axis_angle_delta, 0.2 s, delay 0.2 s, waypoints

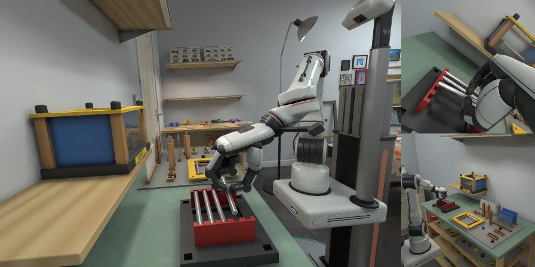R 507 348 101, 25 1 -97, 97 2 25, 0, tips 25 53 155, 26 80 156, 9 64 89, -14 61 79, -31 59 72. Base. Camera 599 813 342, -7 -98 -18, -100 8 -5

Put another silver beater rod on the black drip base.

position: -0.1 0.0 -0.4; rotation: -0.04 0.02 1.00 1.3; thumb: 0.1 0.5 -0.2; index: 0.1 -0.5 -0.2; middle: 0.0 0.0 0.0; ring: -0.1 0.0 0.0; little: 0.1 0.0 0.0
base: 0.0 0.0 0.0
